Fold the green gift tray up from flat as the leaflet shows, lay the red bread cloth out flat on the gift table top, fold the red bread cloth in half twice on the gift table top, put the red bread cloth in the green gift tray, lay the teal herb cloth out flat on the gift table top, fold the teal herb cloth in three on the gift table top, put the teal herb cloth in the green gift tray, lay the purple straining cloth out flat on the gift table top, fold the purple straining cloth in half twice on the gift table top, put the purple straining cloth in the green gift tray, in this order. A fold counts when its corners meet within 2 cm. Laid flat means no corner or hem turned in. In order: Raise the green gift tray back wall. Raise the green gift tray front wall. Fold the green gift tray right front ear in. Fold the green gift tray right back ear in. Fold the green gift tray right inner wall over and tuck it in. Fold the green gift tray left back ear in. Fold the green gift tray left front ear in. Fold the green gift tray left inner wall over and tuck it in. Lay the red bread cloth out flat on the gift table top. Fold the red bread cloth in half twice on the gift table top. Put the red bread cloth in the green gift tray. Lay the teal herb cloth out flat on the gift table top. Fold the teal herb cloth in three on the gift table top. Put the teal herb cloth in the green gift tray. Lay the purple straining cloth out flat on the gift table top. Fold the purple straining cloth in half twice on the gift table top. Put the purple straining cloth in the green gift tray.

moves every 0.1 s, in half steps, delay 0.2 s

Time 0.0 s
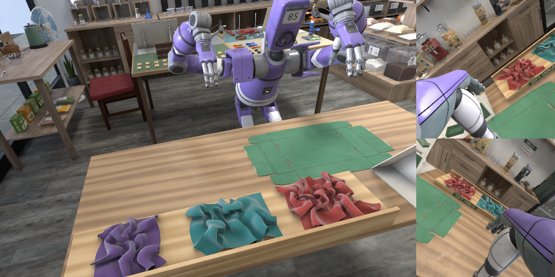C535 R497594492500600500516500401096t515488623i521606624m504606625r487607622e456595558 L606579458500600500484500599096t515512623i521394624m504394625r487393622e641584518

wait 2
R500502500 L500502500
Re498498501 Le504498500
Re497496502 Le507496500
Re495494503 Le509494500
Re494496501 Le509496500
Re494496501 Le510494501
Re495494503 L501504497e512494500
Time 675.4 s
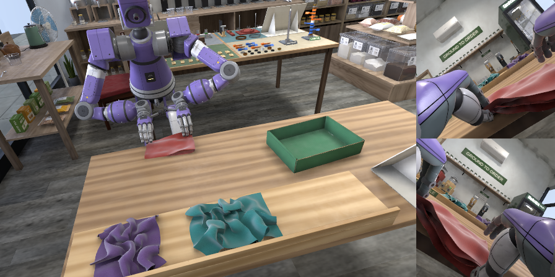C535 R423662487515572432516431430070t515505624i521589625m504589625r487589622e335643538 L462659495515574435484567572000t515462625i520447626m504447626r487453622e520612554

R501512522
R503516514503500501500
R502522508
R503522505503500501500
R505522504
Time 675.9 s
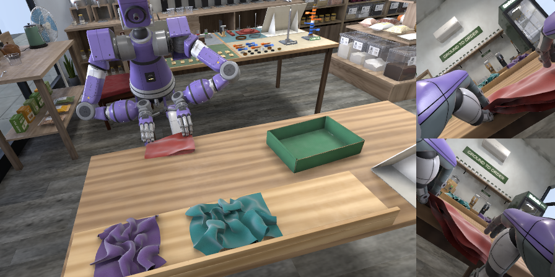C535 R423665492515573434516432428076t515501624i521592625m504592625r487593622e335644540 L462659495515574435484567572000t515462625i520447626m504447626r487453622e520612554

R505514497
R503506489
R501502486
R501502486m500499500
R501502486m500498500
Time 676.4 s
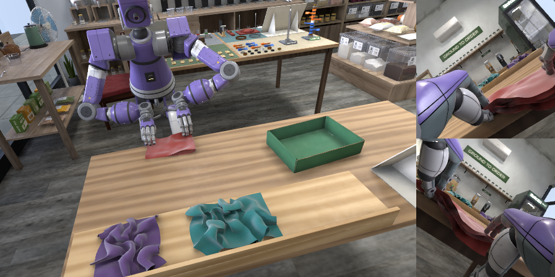C535 R424668491515574434516432428077t515501624i521593625m504594625r487593622e337645541 L462659495515574435484567572000t515462625i520447626m504447626r487453622e520612554

R503502485i500498500
R503502485
R501502486m501498501e502494487
R501502486
R502504487
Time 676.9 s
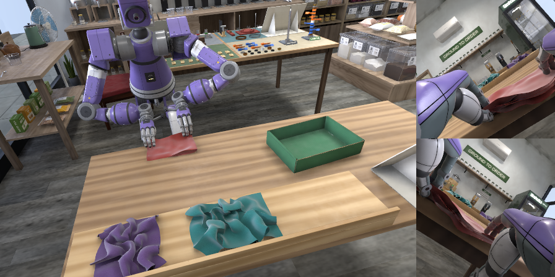C535 R424668488515574434516432428077t515501624i521592625m504593625r487593622e337645540 L462659495515574435484567572000t515462625i520447626m504447626r487453622e520612554

R502504492
Rm500498500
hold
Ri499499501
hold
Rm499497500
Ri500498500
hold
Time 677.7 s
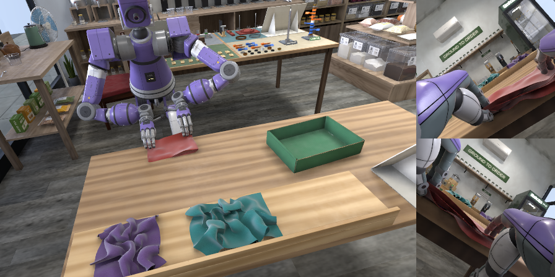C535 R425668486515573434516432428077t515501624i521593625m504593625r487593622e338644538 L462659495515574435484567572000t515462625i520447626m504447626r487453622e520612554

hold
hold
hold
hold
hold
Ri501498500m500497500
hold
hold
hold
Ri500498500
hold
hold
hold
hold
Rm501498501
hold
hold
Rm500497500
hold
Ri500498501
hold
hold
hold
Rm499497500
hold
Ri500498500
hold
hold
Ri500498500
hold
hold
Ri500498500m500498500
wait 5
Rm501497500
hold
Rt500502500i500496500m500496500r500498500
R499498505497500499500t500503500i500497500m500499500r500494500
R499492510492500498500t500508500i500495500m500497500r500494500
R498488513489500497500t500503500i500496500m500496500r500497500
R500486512486500496500t500502500m500499500r500496500
R500490504486500496500t500507500i500494500m500497500r500495500
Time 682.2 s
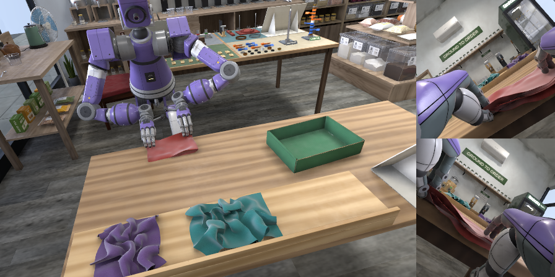C535 R425667487516571431515429431068t515506624i521588625m504590625r487587622e337644539 L462659495515574435484567572000t515462625i520447626m504447626r487453622e520612554

R501494497486500496500t500504500i500495500m500496500r500496500
R501496495486500496500t500504500i500495500m500495500r500497500
R502498496486500496500t500504500i500496500m500495500r500496500
R502498496487500498500i500496500m500495500
R502498496487500498500t500504500i500495500m500495500r500495500
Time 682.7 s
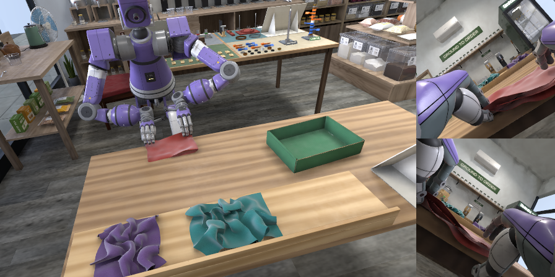C535 R425665487518562423513421440058t515511625i521582625m504585625r487583622e337645540 L462659495515574435484567572000t515462625i520447626m504447626r487453622e520612554

R501496497490500499500t500504500i500495500m500495500r500496500
R500494500t500504500i500495500m500495500r500495500
R499494503t500504500i500495500m500495500r500495500
R499494503t500504500i500496500m500495500r500495500
R499494503t500504500i500496500m500495500r500495500
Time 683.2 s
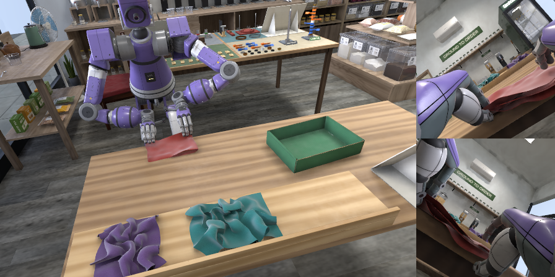C535 R425663486518554418512416447043t515517625i521574625m504577625r487575622e338645540 L462659495515574435484567572000t515462625i520447626m504447626r487453622e520612554

R498492501t500506500i500496500m500495500r500495500
R498494501i500496500m500495500r500495500e498496492
R500494500t500505500i500496500m500495500
Rt500505500i500497500m500495500
Rt500505499m500499500r500496500
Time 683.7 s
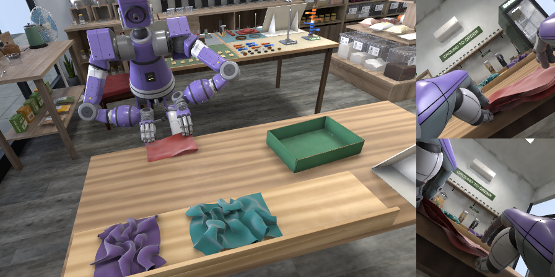C535 R425662487518554418512416447031t515524625i521569625m504570625r488568622e338645540 L462659495515574435484567572000t515462625i520447626m504447626r487453622e520612554

Rt500501500m500499500r500499500
Rt500504499i500498500m500499500r500496500
Rt500508498i500495499m500497499r500496500
Rt499500500i500500501m500499500r500502500
Ri500502500
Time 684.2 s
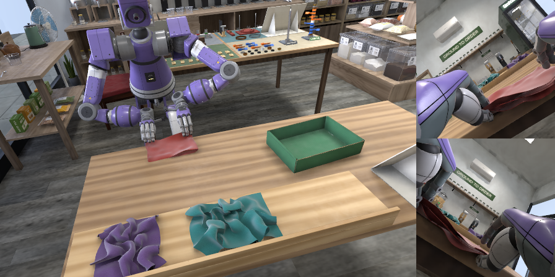C535 R425661487518554418512416447021t516530624i521565625m504566625r488563622e338645539 L462659495515574435484567572000t515462625i520447626m504447626r487453622e520612554

hold
Ri500501500
Rt500499500
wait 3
R501498502502500499500t500503500i500497500m500498500r500497500
R501496502t501503499i500497499m500499499r500493500
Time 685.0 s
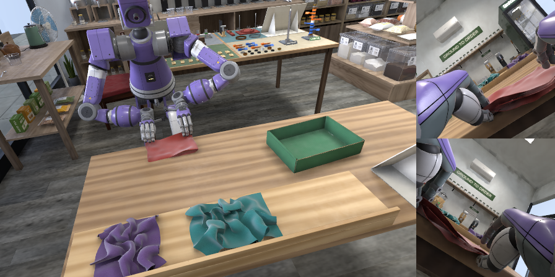C535 R425661487518554418512416447022t515528624i521565626m504565625r487566622e338645539 L462659495515574435484567572000t515462625i520447626m504447626r487453622e520612554

R500496500503500501500t500501500i500497500m500498500r500498500
R499496498t500503500i500495500m500496500r500495500
R499498498503500501500t500502501
R499498498503500501500t500503500i500495500m500495500r500495500
R501498497503500501500t500504500m500496500
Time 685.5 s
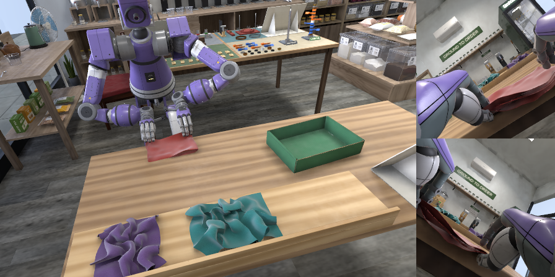C535 R425660487518556419512417446015t515531624i521561626m504561625r487561622e338645539 L462659495515574435484567572000t515462625i520447626m504447626r487453622e520612554

R501498497503500501500t500504500i500495500m500495500r500496500
R501498497503500501500t500504500i500494500m500495500r500495500
R501498497503500501500t500504500i500494500m500495500r500495500
Rt500504500i500494499m500495500r500494500
Rt500505500i500493498m500495500r500494500
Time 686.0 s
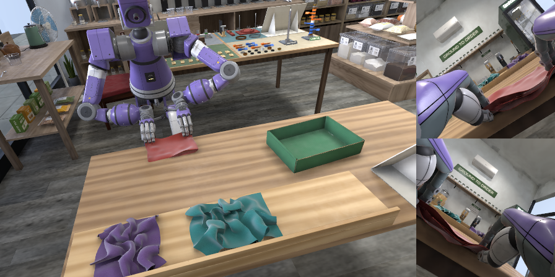C535 R425660486518558421513419443003t515536624i521554626m504554625r487554622e337645539 L462659495515574435484567572000t515462625i520447626m504447626r487453622e520612554

Rt500507499m500494499
Rt500506499i500496499m500498499
Rt501514495i499491497m500496497
Rt502521492i498487495m500494496
Rt502523492i498486495m500493497
